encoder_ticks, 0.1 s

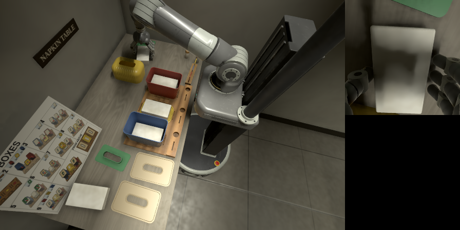R joints 0 67 -50 82 38 67 80, 606 -326 38, 0 0 -100, -96 -30 0, 97, tips 0 -60 176, 30 59 178, 0 59 179, -30 59 178. Torso joints 778. Base. Camera 204 553 836, 7 -48 -88, -96 -26 7
2052,2815,1483,2982,2482,2815,2962,97,0,-60,176,30,59,178,0,59,179,-30,59,178,778,0,0,2048

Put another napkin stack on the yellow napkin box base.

2052,2815,1483,2982,2482,2815,2962,92,0,-60,176,30,55,178,0,55,179,-30,54,178,778,0,0,2048
